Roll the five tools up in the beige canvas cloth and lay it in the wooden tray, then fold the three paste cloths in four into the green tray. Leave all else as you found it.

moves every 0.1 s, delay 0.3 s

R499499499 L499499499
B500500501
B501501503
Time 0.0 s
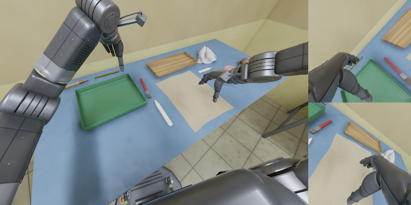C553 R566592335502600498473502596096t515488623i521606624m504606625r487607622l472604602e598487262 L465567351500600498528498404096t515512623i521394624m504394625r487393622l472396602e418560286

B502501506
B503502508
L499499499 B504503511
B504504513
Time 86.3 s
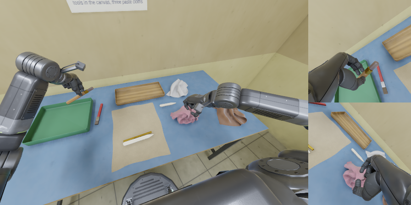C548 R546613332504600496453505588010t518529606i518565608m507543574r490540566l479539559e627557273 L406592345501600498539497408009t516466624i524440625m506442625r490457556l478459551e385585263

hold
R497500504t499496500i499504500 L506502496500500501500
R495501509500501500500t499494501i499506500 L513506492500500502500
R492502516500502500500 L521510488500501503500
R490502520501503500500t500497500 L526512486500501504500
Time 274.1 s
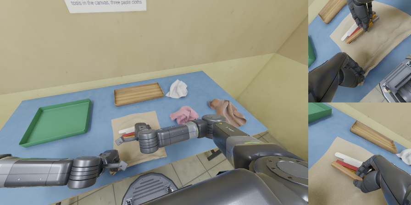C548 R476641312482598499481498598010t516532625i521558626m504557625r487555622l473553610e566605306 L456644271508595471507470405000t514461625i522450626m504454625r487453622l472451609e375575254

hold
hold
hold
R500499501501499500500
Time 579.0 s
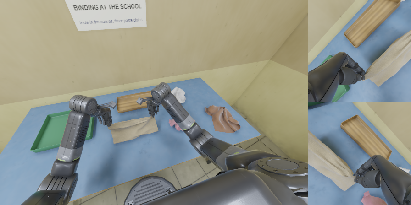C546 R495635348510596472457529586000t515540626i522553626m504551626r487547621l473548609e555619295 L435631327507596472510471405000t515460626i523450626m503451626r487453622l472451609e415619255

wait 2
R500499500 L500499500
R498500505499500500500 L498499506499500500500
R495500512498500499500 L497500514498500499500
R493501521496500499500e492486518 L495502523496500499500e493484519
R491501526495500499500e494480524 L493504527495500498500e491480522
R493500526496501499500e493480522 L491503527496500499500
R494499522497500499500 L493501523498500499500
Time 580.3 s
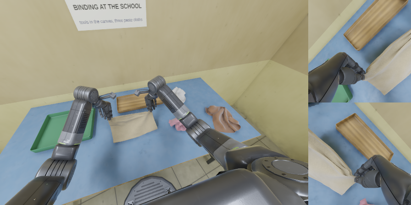C546 R492636360512593465458537583000t515540626i522553626m504551626r487547621l473548609e549609305 L431632340510593464509464407000t515459626i523450626m503451626r487453622l472451609e413610266

hold
hold
hold
hold
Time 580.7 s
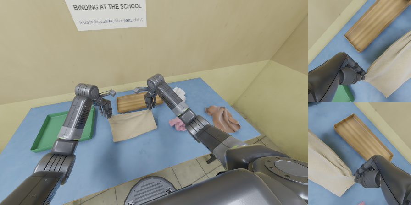C546 R491636362512593464458538583000t515540626i522553626m504551626r487547621l473548609e549608306 L431633343509593463509463408000t515459626i523450626m503451626r487453622l472451609e412608268

hold
R499499502 L499499503
R498500505 L498499508
R497502509 L496499514e497489510
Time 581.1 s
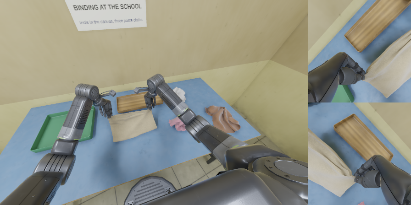C546 R491636362512593464458537583000t515540626i522553626m504551626r487547621l473548609e549608306 L431633343509593464510463408000t515459626i523450626m503451626r487453622l472451609e412608268

R497503511e498492508 L495499517e494484512
R497503511e500490509 L494499517e496485512
R498501510e501489508 L496498515e501488510
R498502507e499493505 L498499510
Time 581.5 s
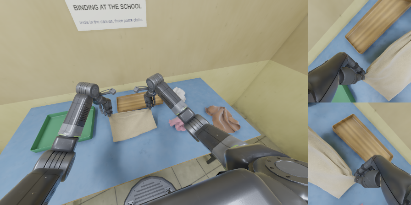C546 R490637366512592464458538583000t515540626i522553626m504551626r487547621l473548609e548606308 L429633347509593463509463408000t515459626i523450626m503451626r487453622l472451609e411604271

R499500505 L499499507
hold
hold
hold
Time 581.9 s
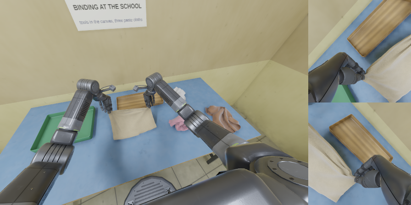C546 R489638369512593464458538583000t515540626i522553626m504551626r487547621l473548609e548603310 L428633352510593463509462408000t515459626i523450626m503451626r487453622l472451609e412601274

R500499499
hold
hold
hold
hold
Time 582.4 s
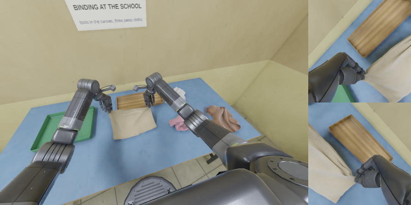C546 R489638369512593464458537583000t515540626i522553626m504551626r487547621l473548609e548603310 L428633353509593464510463408000t515459626i523450626m503451626r487453622l472451609e412600274

hold
hold
hold
hold
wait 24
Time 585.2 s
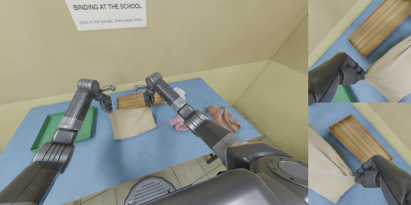C546 R489638369512593464458537583000t515540626i522553626m504551626r487547621l473548609e548603310 L428633353509593464510463408000t515459626i523450626m503451626r487453622l472451609e412600274

hold
hold
hold
hold
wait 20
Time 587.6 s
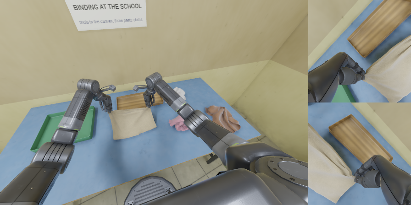C546 R489638369512593464458537583000t515540626i522553626m504551626r487547621l473548609e548603310 L428633353509593464510463408000t515459626i523450626m503451626r487453622l472451609e412600274

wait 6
R499508503 L499510504
R498518508 L497523509
R497532512501501500500 L497538514501499500500
R497538512502502500500 L497545515
R499540506503502500500 L499546509502498501500
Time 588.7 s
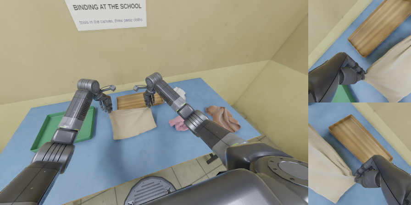C546 R489639370512593464458537583000t515540626i522553626m504551626r487547621l473548609e548603311 L428634353509593464510463408000t515459626i523450626m503451626r487453622l472451609e412600275

R500534501504502500500 L499539503504498502500
R501525498504502500500 L501528498504498502500
R501516497503501501500 L500520497503499502500
R501508498 L500510498502499501500
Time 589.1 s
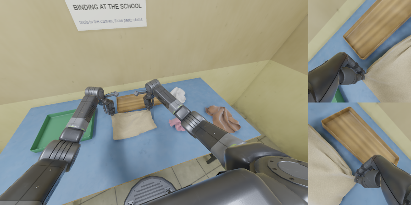C546 R488655374512593466460536584000t515540626i522553626m504551626r487547621l473548609e544605308 L426653358510593465511464407000t515459626i523450626m503451626r487453622l472451609e417602275

R501502499501500500500 L500504499
hold
R500499499
hold
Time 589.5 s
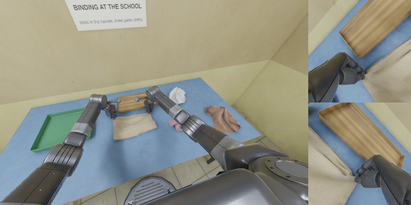C546 R488661374511594469461533586000t515540626i522553626m504551626r487547621l473548609e545607307 L426660359508594468513467406000t515459626i523450626m503451626r487453622l472451609e418605273

hold
hold
hold
hold
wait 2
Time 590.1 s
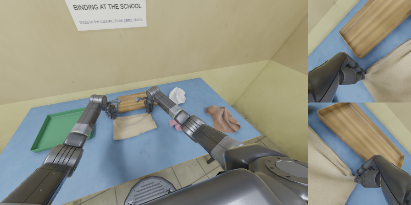C546 R488661374511594469461533586000t515540626i522553626m504551626r487547621l473548609e545608306 L426660359509595469514468406000t515459626i523450626m503451626r487453622l472451609e418605273

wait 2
Rt501517494i498488496m501497498r500501501l499501500 Lt501482493i497510496m501504497r500499500l500499500
Rt501507496i499497498m500504499r500508501l499505500 Lt501493497i498499500m501496499r500492501l499493501
Rt500492499i499510500m500512500r500513501l498519501 Lt500508499i500488501m501485501r500487501l498484501
Rt500486499i499515500m500515500r499519500l499521501 Lt501515499i499486500m500483500r500484500l500481500
Rt500483499i499518500m500514500r500515500l500514500 Lt501516499i499482499m500485500r500484500
Rt500489500i499509499l501506499 Lt500511499i499488499m500493499r500490499l500492499
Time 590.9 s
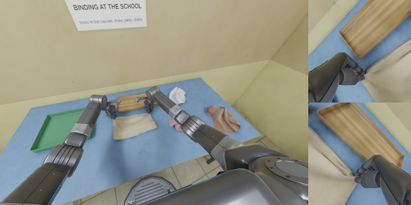C546 R488661374511594469461533586000t515540625i522553626m504553625r487551622l472551609e545608306 L426660359509595468514468406000t514460626i522450626m504448625r487449622l472448610e418605273

Rt500496500i500502499m500503500l501503499 Lt500504500i500494500l501496500
hold
Li500501500l501499500
hold
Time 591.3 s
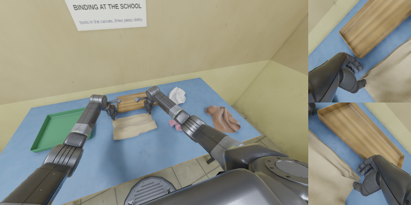C546 R488661374511594469461533586029t515524624i521569625m504569625r487568622l472570609e545608306 L426660359509595468514468406029t515475624i521431625m504432625r487432621l472430609e418605273

hold
hold
hold
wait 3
R500494500 L500494499
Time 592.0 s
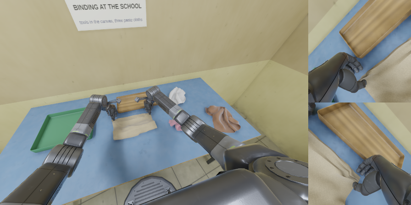C546 R488661374511594469461533586028t515525624i521568625m504568625r487568622l472571609e545608306 L426660359509595468514468406028t515475625i521432625m504432625r487431621l473429609e418605273

R500489500501500500500 L499489499
R500486501 L499485499501500500500
R501486500 L499485499
R500486500501500501500 L500485499501500500500
R501486500 L500487500
R501491500 L500491500
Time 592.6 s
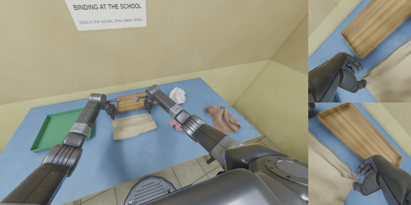C546 R488658374511595470461532586028t515525624i521568625m504568625r487568622l472571609e545607307 L426657359508595469514468406028t515475625i521432625m504432625r487431621l473429609e417605273

hold
hold
hold
hold
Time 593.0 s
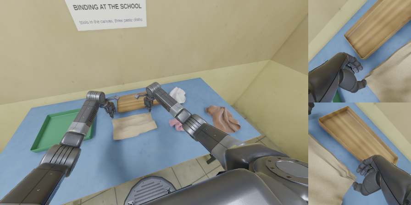C546 R488653375510595471461531587028t515525624i521568625m504568625r487568622l472571609e546606307 L426653359508595470514469406028t515475625i521432625m504432625r487431621l473429609e416604273

R502495491503501501500t500495500i500506500m500506500r500506500l500505500 L504495489503500501500t500505500i500495500m500495500r500495500l500495500
R504491481506501501500t500489500i500511500m500511500r500511500l500511500 L507491478506499502500t500510500i500489500m500489500r500489500l500490500
R507488469509501502500t500484500i500516500m500516500r500515500l500516500 L511488464509498503500t500515500i500484500m500484500r500487501l500484500
R508486462511501503500t500482500i500517500m500517500r500517500l501513500 L515487456511497504500t500518500i500482500m500483500r500485501l500484499
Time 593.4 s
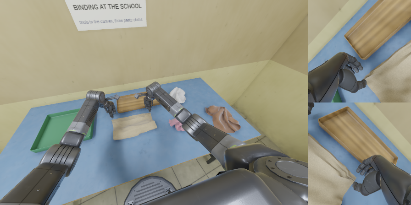C546 R488653374510595471461530587030t515524624i521569625m504569625r487569622l472572609e547607307 L426652358508595471514470406030t515476625i521431625m504431625r487430621l473428609e415605272

R509490458512501503500t500482500i500518500m500518500r501517500l500515496 L517491451512497504500t500519500i500482500m500482500r500483500l500485497
R509495458512501503500t500485500i500514500m500514500r500515499l500512496 L518496452511497504500t500515500i500486500m500486500r500483499l500489496e489524451
R507501462510501503500 L517501457510498503500m500491500r500489499l500493497
R505503468508501503500 L514503464508498503500l500496498
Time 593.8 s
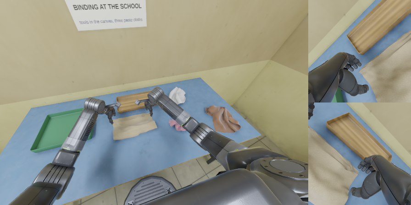C546 R491648362506599486461516591070t515504625i521590626m504590625r487589622l472591609e558616297 L431648344504599485518485403070t515495625i521410626m504411625r487412622l472408608e410617255

R503504476506501502500e516508481 L511504473506499502500
R503503483505501501500 L507502482504499501500
L503501491
L501500497501500500500
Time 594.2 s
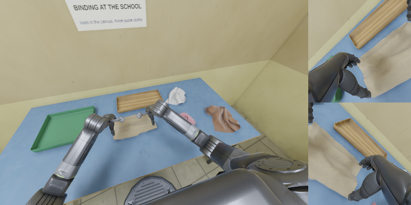C546 R492649350502600498462503593088t515495624i521598626m504598625r487598621l472598606e567622287 L436649330500600498521498402087t515504625i521402626m504402625r487402621l473403606e408623240

R500499500
hold
hold
R500499499 L500499499
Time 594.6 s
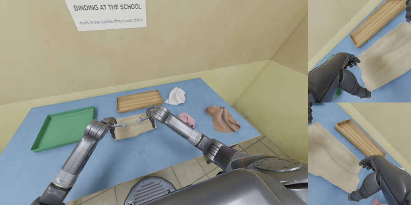C546 R493650348502600500463500593088t515495624i521598626m504598625r487598621l472598606e569623285 L437650328500600500521500402087t515504625i521402626m504402625r487402621l473403606e408624237

R499499498 L500499497 B502499500
R498499496 L499499495 B503498500
R498500494 L498499494 B505496500
R498500492 L497500493 B506495500
R497499490 L496500491 B508494500
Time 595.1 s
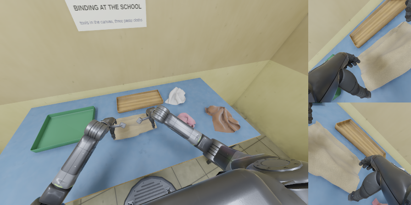C546 R492649347502600500463500593088t515495624i521598626m504598625r487598621l472598606e568623286 L437650327500600500521500402087t515504625i521402626m504402625r487401621l473403606e408624236

R496499489 L496500490 B509493500
R495500488 L495499488 B511492500
R495500486 L495499486 B512491500
R495500486 L495499485 B512490501
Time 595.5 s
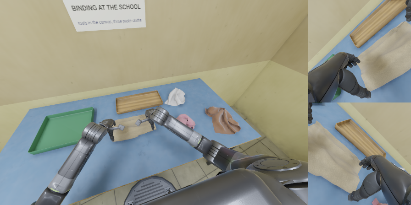C546 R491649344502600501463500593088t515495624i521598626m504598625r487598621l472598606e568624284 L436650324500600500521500402087t515504625i521402626m504402625r487401621l473403606e406624233

R494499485 L495500485 B513490501
R494500484 L495499485 B513490500
R494499483 L494499484 B514490500
R493499484 L493500484 B514489500
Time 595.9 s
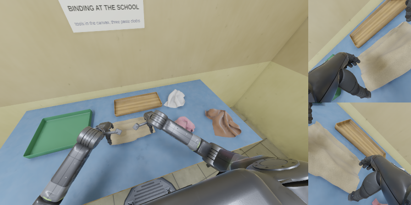C546 R489649338502600500463500593088t515495624i521598626m504598625r487598621l472598606e567625281 L433650318500600500521500402087t515504625i521402626m504402625r487401621l473403606e403624227

R494499485 L494500484 B514490500
R494500485 L494499485 B513490500
R495500485 L495499486 B512491500
R495499486 L495499486 B511491500
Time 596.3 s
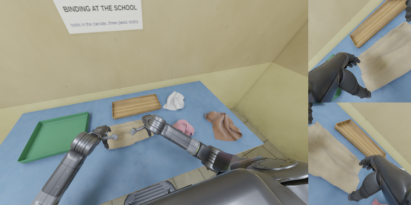C546 R486649332502600500463500593088t515495624i521598626m504598625r487598621l472598606e565627279 L431650312500600500521500402087t515504625i521402626m504402625r487401621l473403606e400623221

R496499487 L496500487 B510492500
R496499489 L496499489 B509493501
R497500490 L496499491 B508494501
R497500493 L497499493 B507495500
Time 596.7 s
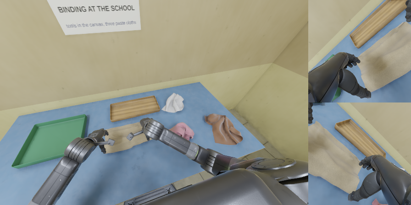C546 R485649327502600500463500593088t515495624i521598626m504598625r487598621l472598606e564628276 L429650307500600500521500402087t515504625i521402626m504402625r487401621l473403606e398622216

R498500494 L498500494 B505496500
R499499496 B503497500
L500500498
hold
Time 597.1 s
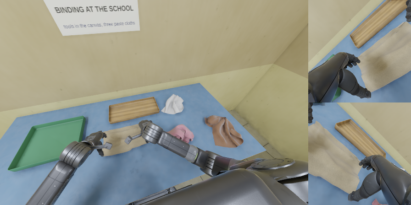C546 R483650323502600500463500593088t515495624i521598626m504598625r487598621l472598606e563629275 L427650303500600500521500402087t515504625i521402626m504402625r487401621l473403606e396620212

R500499500 L500499499
hold
hold
hold
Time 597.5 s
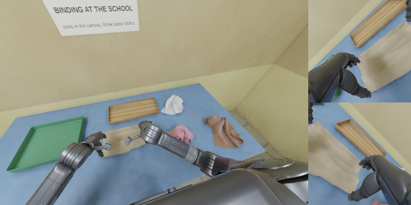C546 R483649323502600500463500593088t515495624i521598626m504598625r487598621l472598606e563629275 L427650303500600500521500402087t515504625i521402626m504402625r487401621l473403606e396620212

R500509499501500501500t500501500r500498500l500499500 L501508501501498500500t500501500i500499500m500499500r500499500
R500518498502501501500t500505501i500498500m500498500 L501517501502496500500
R500525498t500502500 L501524500502495500500
R500524500502501501500t500503500m500499500 L501523501502495501500
R500523500t500508501i500496501m500498500 L501523501
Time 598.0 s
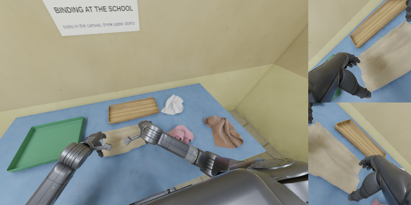C546 R483652322501600501463500593087t515496625i521598626m504598625r487598621l472596607e564630273 L427652303500600501523501403088t515505625i521401626m504401625r487401621l473403606e398621210

R500521499t500499500i499500500m501500500l499504498 L501522501
R500514500i500501500 L500514500
Rm500501500 L500505500
hold
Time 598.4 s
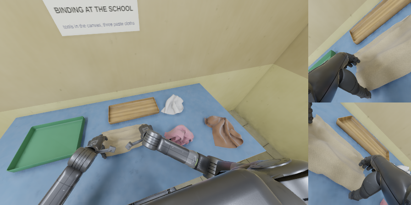C546 R482661322501600503464497593078t515502625i521595626m504596625r487597621l473593608e565631269 L428661303499600503528503404089t515505625i521401626m504401625r487401621l473403606e402623207

Rt500497499
Rt500496499 L500501500t500500499
hold
Rt500496499 Lt501499499
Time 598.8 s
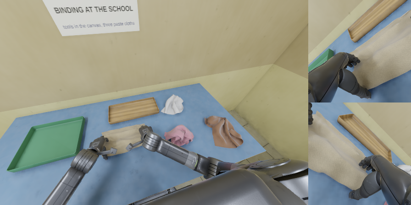C546 R482663323500600503464497593082t515500625i521596626m504596625r487597621l473594607e565631269 L427663303499600503528503404089t515506625i521401626m504401625r487401621l473403606e402624207

Rt500496499
hold
Rt501496499 Lt501498501
hold
